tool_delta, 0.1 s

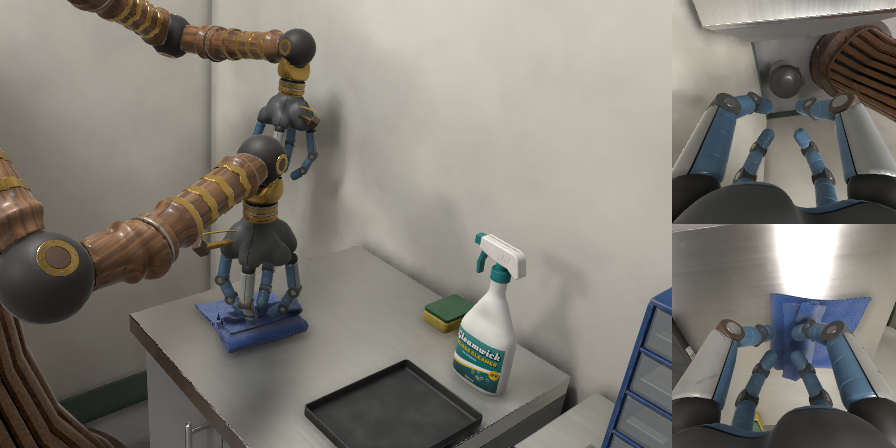R -87 664 1039, 1 100 -1, 19 1 98, 39, tips 0 -30 179, 29 0 179, 0 29 179, -29 0 179. L -85 567 1486, -8 99 -6, -19 -8 -98, 52, tips 0 36 179, 36 0 179, 0 -36 179, -36 0 179. Camera 735, 4 42 90, 100 -8 0

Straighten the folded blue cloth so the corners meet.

R525507502500500500517t500492500i509500500m500509500r492500500 L500500500500500500501t500500500i500500500m500500500r500500500
